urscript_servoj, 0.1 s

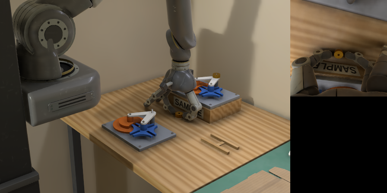R joints 6 53 18 106 -42 30 -70, 568 79 6, 0 0 -100, -15 99 0, 37, tips 0 -31 158, 30 125 157, 0 29 160, -30 125 157. Torso joints 832. Base. Camera -360 -906 674, 57 72 -41, 78 -62 -1
servoj([0.1104, 0.9234, 0.3166, 1.8565, -0.7278, 0.5243, -1.2258])
rq_move(193)
set_thumb([0.000, -0.031, 0.158])
set_index([0.030, 0.125, 0.157])
set_middle([0.000, 0.029, 0.160])
set_ring([-0.030, 0.125, 0.157])
set_torso([0.832])
set_base([0.000, 0.000, 0.0000])

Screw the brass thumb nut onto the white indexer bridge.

servoj([0.1101, 0.9237, 0.3159, 1.8576, -0.7281, 0.5226, -1.2249])
rq_move(197)
set_thumb([0.000, -0.029, 0.158])
set_middle([0.000, 0.026, 0.160])
set_ring([-0.030, 0.124, 0.156])
set_base([0.000, 0.000, -0.0003])
